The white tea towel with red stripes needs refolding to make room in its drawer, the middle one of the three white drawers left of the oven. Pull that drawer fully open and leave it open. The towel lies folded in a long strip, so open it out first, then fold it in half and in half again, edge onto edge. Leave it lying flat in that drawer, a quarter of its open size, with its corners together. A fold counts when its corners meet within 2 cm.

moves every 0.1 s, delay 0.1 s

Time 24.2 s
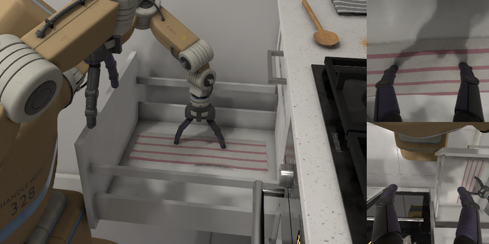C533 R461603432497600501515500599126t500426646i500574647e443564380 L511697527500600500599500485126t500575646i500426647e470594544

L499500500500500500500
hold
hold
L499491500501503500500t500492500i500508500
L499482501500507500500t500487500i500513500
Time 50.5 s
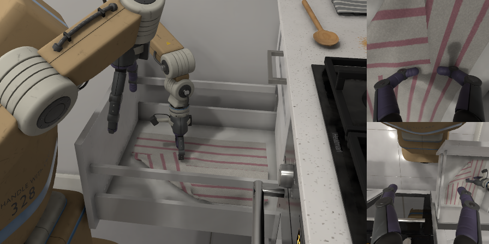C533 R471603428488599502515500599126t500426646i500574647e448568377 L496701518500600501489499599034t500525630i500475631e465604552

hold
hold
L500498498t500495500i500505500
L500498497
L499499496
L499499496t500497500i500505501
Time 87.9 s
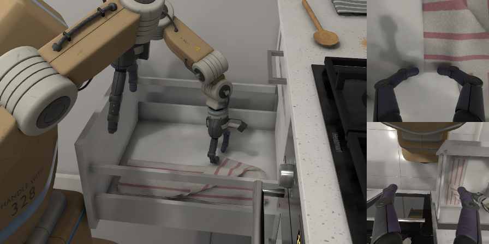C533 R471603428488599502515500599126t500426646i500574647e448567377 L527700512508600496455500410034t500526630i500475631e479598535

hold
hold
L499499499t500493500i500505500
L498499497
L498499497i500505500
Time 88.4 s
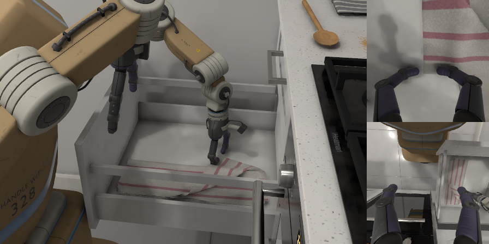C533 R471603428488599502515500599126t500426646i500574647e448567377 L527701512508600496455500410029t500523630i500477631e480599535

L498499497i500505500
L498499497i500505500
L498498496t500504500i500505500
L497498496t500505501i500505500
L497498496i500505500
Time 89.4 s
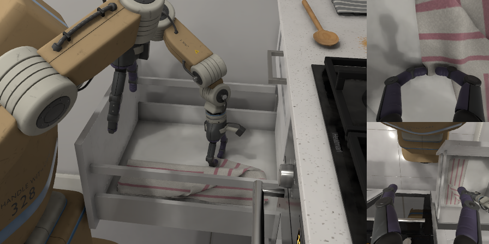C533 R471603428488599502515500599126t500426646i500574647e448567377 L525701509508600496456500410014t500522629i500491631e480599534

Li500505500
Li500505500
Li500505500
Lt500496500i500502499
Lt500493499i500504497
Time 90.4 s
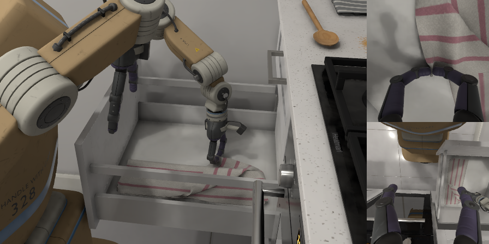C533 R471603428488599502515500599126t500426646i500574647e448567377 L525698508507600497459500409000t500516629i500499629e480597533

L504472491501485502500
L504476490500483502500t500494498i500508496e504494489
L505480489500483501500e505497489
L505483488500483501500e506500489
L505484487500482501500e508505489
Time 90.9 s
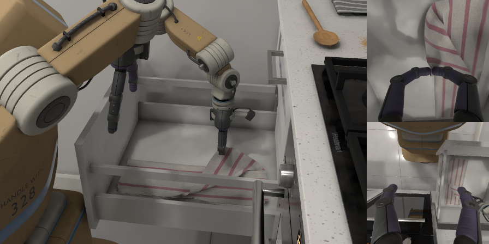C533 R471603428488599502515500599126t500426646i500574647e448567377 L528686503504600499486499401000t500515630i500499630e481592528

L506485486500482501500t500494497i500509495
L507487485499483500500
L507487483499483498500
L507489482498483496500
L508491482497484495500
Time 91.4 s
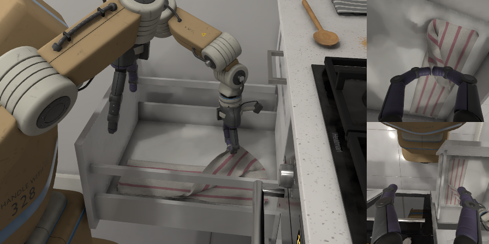C533 R471603428488599502515500599126t500426646i500574647e448567377 L532679495505600498519497402000t500515630i500499630e483591523

L508493481495484494500
L508494481494485492500
L508496481493486492500
L508499481492487493500
L508501481491486493500
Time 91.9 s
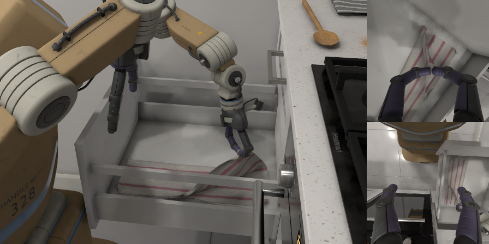C533 R471603428488599502515500599126t500426646i500574647e448567377 L538677484519598491545484412000t500515630i500499630e483592523

L508502482491486493500e503513505
L508504482491486495500e504514504
L508506481490486496500e505515501
L508509482490486496500
L507511483490486497500
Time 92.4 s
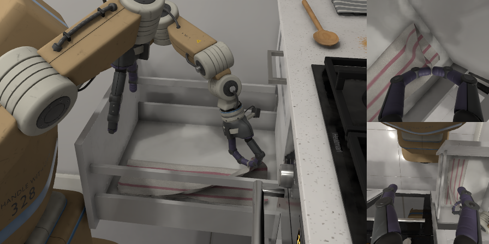C533 R471603428488599502515500599126t500426646i500574647e448567377 L543680474532593482564465431000t500515630i500499630e485598525

L506512484489486498500
L506514484489486499500
L505512487491488500500
L504509491494491500500
L502504495497495499500
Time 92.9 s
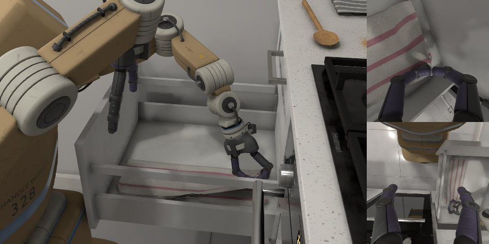C533 R471603428488599502515500599126t500426646i500574647e448567377 L547687466539589475577454456000t500515630i500499630e487605525

hold
hold
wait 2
Lt500498502i500504501
Lt500519515i500477517
Lt500544518i500441519
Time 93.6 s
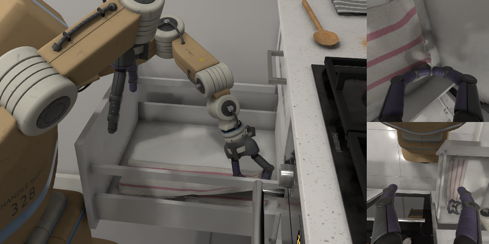C533 R471603428488599502515500599126t500426646i500574647e448567377 L547688465540588474578452459001t500516632i500499632e488607524

Lt500553512i500430512
Lt500542502
Li500472495
Lt500515497i500490497
Lt500513496
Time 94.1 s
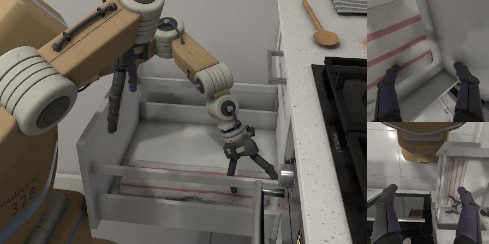C533 R471603428488599502515500599126t500426646i500574647e448567377 L547688466540588474578453459122t500567649i500428647e487607524

Lt500512495
Lt500510495
Lt500509495
Lt500509496
Li500498499
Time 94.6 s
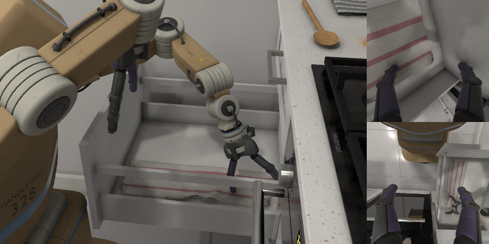C533 R471603428488599502515500599126t500426646i500574647e448567377 L547688466540588474578453458126t500574646i500427647e488607524

hold
L500496499
L500493499
L500491500t500504498
L500490500i500501500
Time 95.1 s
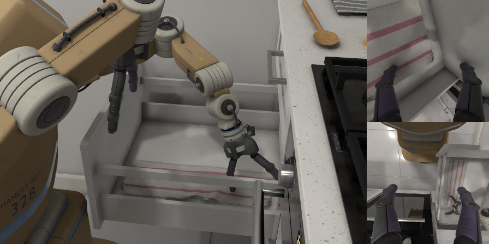C533 R471603428488599502515500599126t500426646i500574647e448567377 L547687465540588474578453458126t500577645i500425646e487606524

L499490500500499501500
L497490501t500502499
L494490502501498502500
L491490503501498503500t500499501
L490490503501498503500t500496502
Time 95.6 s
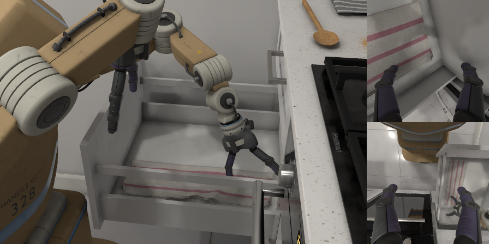C533 R471603428488599502515500599126t500426646i500574647e448567377 L545683466538589475580455460126t500579644i500427646e487603525

L490489504502498503500
L489492504502497503500t500496501
L486496504502497504500t500498501
L484500506502497505500
L484501506502496506500
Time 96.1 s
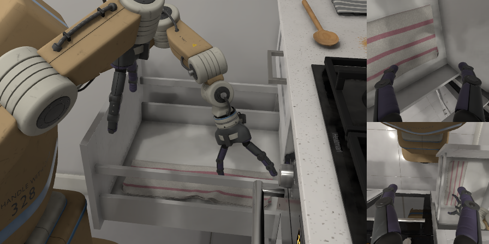C533 R471603428488599502515500599126t500426646i500574647e448567377 L539680469534592480584461462126t500575646i500426646e485600525

L484501506503496506500
L484501506503496505500
L483502506502496505500
L483502507502496505500
L483502506503496505500
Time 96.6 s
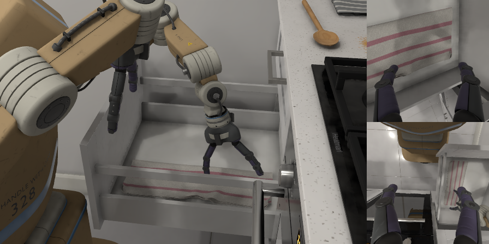C533 R471603428488599502515500599126t500426646i500574647e448567377 L530682473526596486590471468126t500574646i500426646e485598526

L484502506503497506500
L484502506502497506500
L484501506502496505500
L483501506503496505500e502505500
L484502506503496505500e502505501
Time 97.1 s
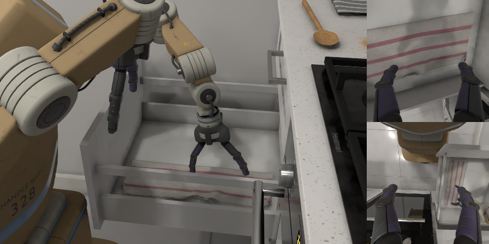C533 R471603428488599502515500599126t500426646i500574647e448567377 L522684477517598491595481473126t500574646i500426646e484597526

L483503507502496506500
L484502506502496506500
L485502505502497505500
L486504505502497504500
L487505505502497504500e500496497
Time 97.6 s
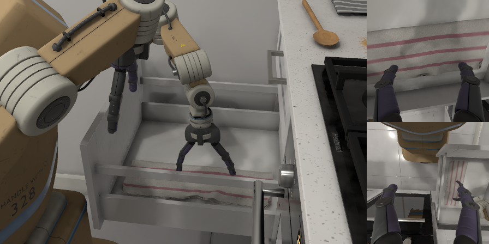C533 R471603428488599502515500599126t500426646i500574647e448567377 L513686480508600496597491479126t500574646i500426646e484598527

L487505505502497504500
L489504504502497504500
L491504503502498503500
L493504502501499502500
L496503501
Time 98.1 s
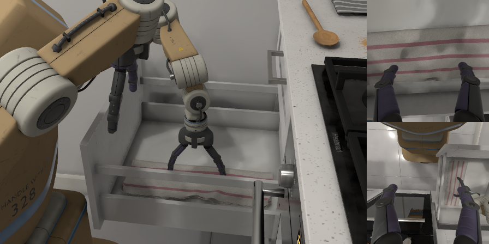C533 R471603428488599502515500599126t500426646i500574647e448568377 L507690483502600500599498484126t500574646i500426646e484598527

L497503501500499501500
L497503501
L498501500501500501500
L498499500
L499499500500500500500
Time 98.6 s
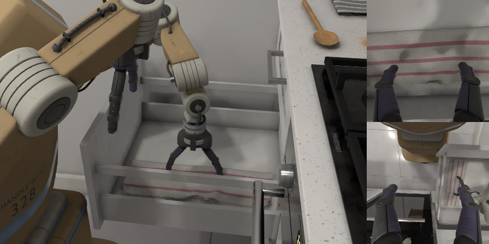C533 R471603428488599502515500599126t500426646i500574647e448568377 L506691483500600500599500485126t500574646i500426646e484599527

hold
hold
L505507498
L509514497
L507510498
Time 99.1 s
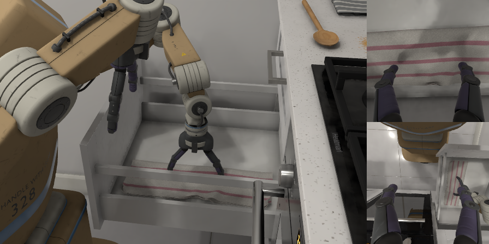C533 R471603428488599502515500599126t500426646i500574647e448568377 L508694483500600500599500485126t500574646i500426646e485600526

hold
hold
hold
L499499500
L499500500
L499502499
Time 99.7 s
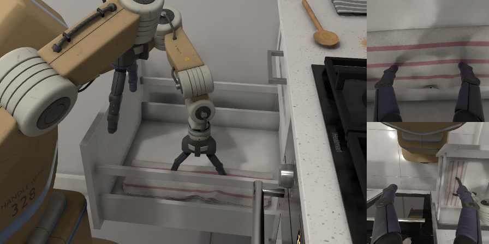C533 R471603428488599502515500599126t500426646i500574647e448568377 L509696483500600500599500485126t500574646i500426646e486601525

L499503499
L499502500
L499498500
hold
Li500500501
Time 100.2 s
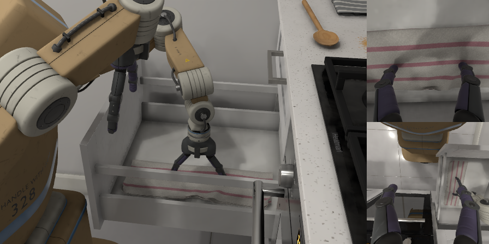C533 R471603428488599502515500599126t500426646i500574647e448568377 L509697483500600500599500485126t500575646i500426646e486602525

hold
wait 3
L500499502500502500500
L500500506500506500500
L501500511500510500500
L502499516500513500500t500499500i500500499
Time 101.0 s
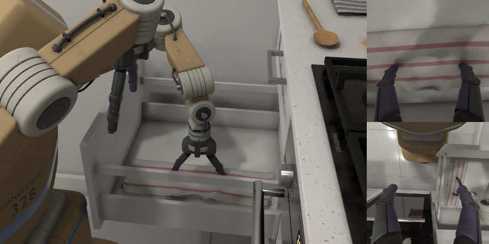C533 R471603428488599502515500599126t500426646i500574647e448568377 L509697484500600500598500481126t500575646i500426647e486602525

L503499518501515500500
L503500518501515500500
L502499518500516500500t500499500
L502499518500516500500i500501500
L502499518501515500500
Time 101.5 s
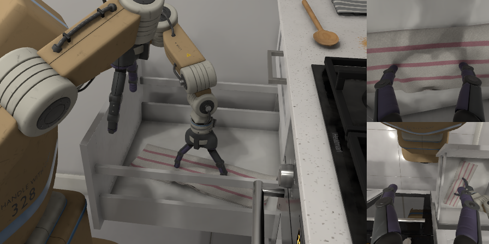C533 R471603428488599502515500599126t500426646i500574647e448568377 L511697493500600500589500455126t500575645i500426646e483601531

L502499518501515500500i500501501
L502500515500513500500
L501499512500510500500t500498501i500500501
L500499507501506500500
hold
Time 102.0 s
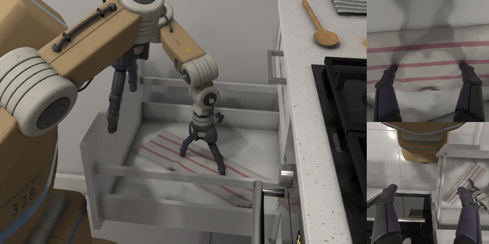C533 R471603428488599502515500599126t500426646i500574647e448568377 L512697502499600500575500434126t500575645i500425646e479600535

Lt500498501
Li500502501
Lt500497501i500503500
L499498500t500486501i500513500
L498495500t500487500
L498492501t500488500i500512500
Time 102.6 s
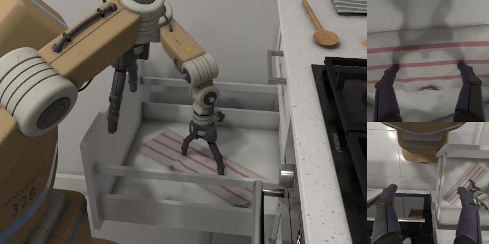C533 R471603428488599502515500599126t500426646i500574647e448568377 L513697502500600500574500432120t500569647i500432647e479600535

L498490501t500493500i500511500
L496489502t500494500i500512500
L493488503500501499500t500495500i500512500
L491487506t500494500i500511500
L490487507t500493500i500512495
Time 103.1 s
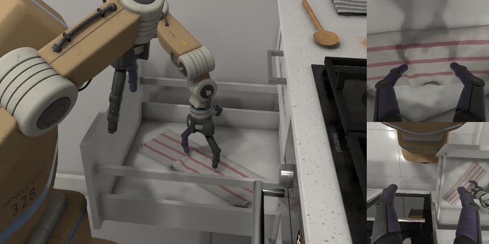C533 R471603428488599502515500599126t500426646i500574647e448568377 L510692504501600500573500432089t500556646i500450647e477597538

L489489508501501500500t500492500i500512491
L486493510t500492500i500513485
L484496513501501500500t500492497i500511488
L483497514501501499500t500492494i500509492
L483498514501502499500t500492491i500503497
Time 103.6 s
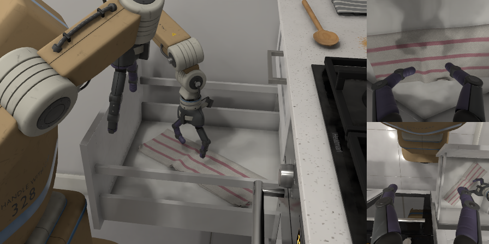C533 R471603428488599502515500599126t500426646i500574647e448568377 L504689510501600501572500431058t500544645i500469632e470596544

L482499514t500490488i500503499e485501514
L482499514501501500500t500489489e485498512
L481498515501501500500t500491493e484498511
L482498514501502499500t500499502i500504499e484499510
L482498515i500507498e482500511
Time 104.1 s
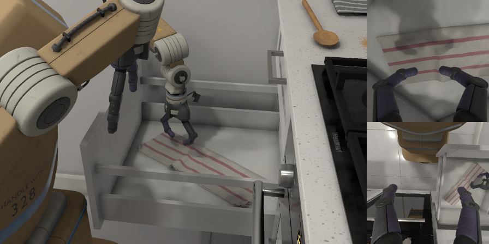C533 R471603428488599502515500599126t500426646i500574647e448568377 L494689518503600502570500429040t500529631i500473631e461596552

L482498515501501500500t500502500i500499500e483502510
L482498514501501500500t500498496i500498501e483503510
L483499513501502499500t500497496e483504509
L483500513e483504508
L484501512502501500500t500498499i500501500e486506508
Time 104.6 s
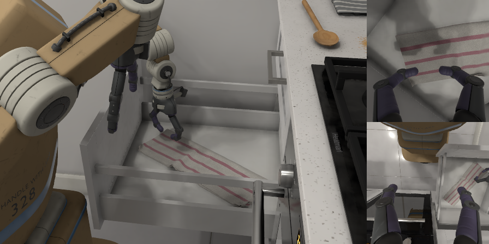C533 R471603428488599502515500599126t500426646i500574647e448568377 L485689526505600503568499427039t500529631i500474631e450598559

L486503511i500499500e487506508
L488504510501501500500e489504505
L489504509i500499500e489501504
L490505507e493500502
L492506506e496500501
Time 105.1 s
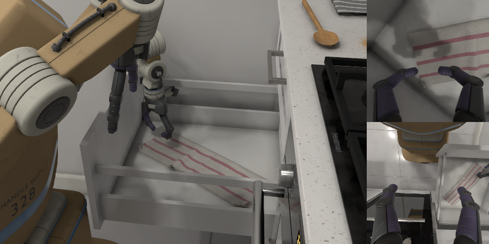C533 R471603428488599502515500599126t500426646i500574647e448568377 L479692531505600504567500426038t500528630i500473631e442601563

L494506504e497498501
L494506504500501499500e498500499
L495505503e498500500
L496503502
L497503502
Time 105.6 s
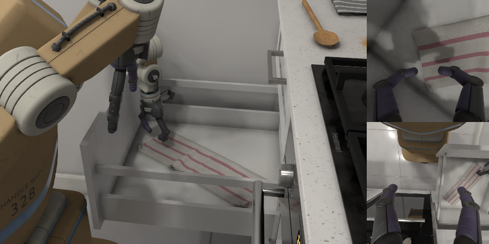C533 R471603428488599502515500599126t500426646i500574647e448568377 L476696533505600504566500425038t500528630i500473631e439600563

L497502502
L497501501
L499499500501500500500
hold
hold
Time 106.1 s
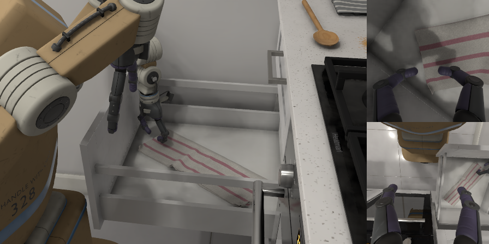C533 R471603428488599502515500599126t500426646i500574647e448568377 L475697534505600505566500425038t500528630i500473631e439601563

L499499500
L498502500
L498506499
L498508498
L498507498
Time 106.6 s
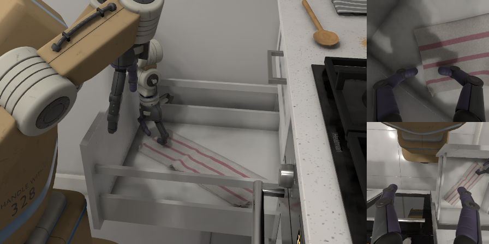C533 R471603428488599502515500599126t500426646i500574647e448568377 L475700534505600505566500425038t500528630i500473631e439603564

L498504499
hold
L499499500
Lt500500501
hold
Lt500495501i500505500
L500499499
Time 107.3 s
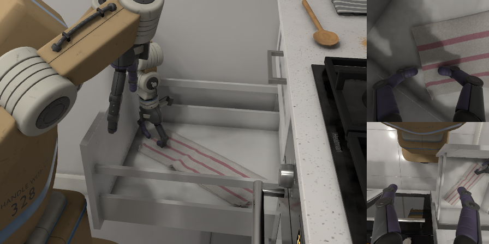C533 R471603428488599502515500599126t500426646i500574647e448568377 L475701533505600505566500425037t500527629i500473630e440605564

L501499498i500505500e505499499
L501499498i500505500e507495497
L500499498t500499500i500505500e505496498
L501499498t500499500i500505500e504500499
L501499498t500504501i500505500
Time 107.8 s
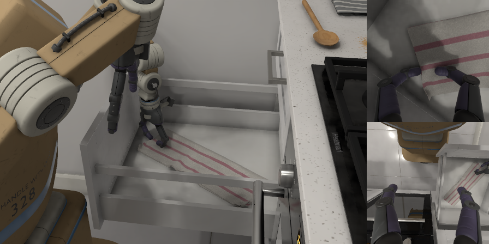C533 R471603428488599502515500599126t500426646i500574647e448568377 L476701532505600505566500425024t500521629i500480630e442604563

L501499497i500505500
L501499497i500505500
L501499498i500505500
L501499498i500505500
L502499497i500505500
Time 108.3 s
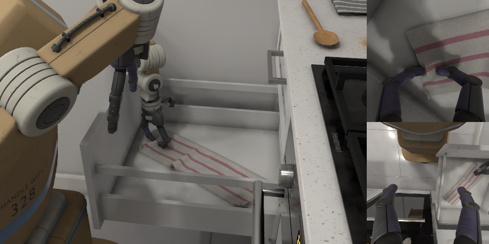C533 R471603428488599502515500599126t500426646i500574647e448568377 L477702531505600505566500425019t500523629i500487630e444604563

L502499497i500505500
L501499498i500505500
L501499498i500505500
Li500505500
Li500505500
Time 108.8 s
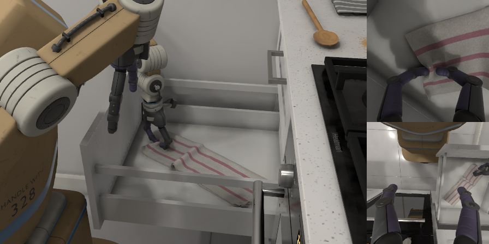C533 R471603428488599502515500599126t500426646i500574647e448568377 L478702530505600505566500425012t500523629i500494630e446603562

Li500505500
Lt500496501i500501499
Lt500493500i500503498
Lt500491499i500506496
Lt500493499i500507496
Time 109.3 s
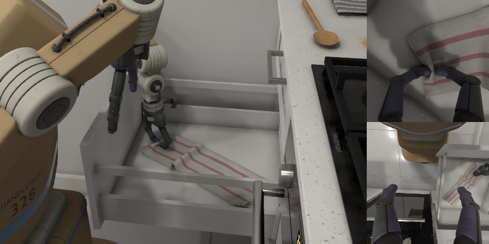C533 R471603428488599502515500599126t500426646i500574647e448568377 L478702529506600505566500425004t500519629i500498629e446603562

Lt500494499i500507496
Li500507497
L498498501
L499493500500500501500t500495498i500508496
L501486498500499503500t500494498
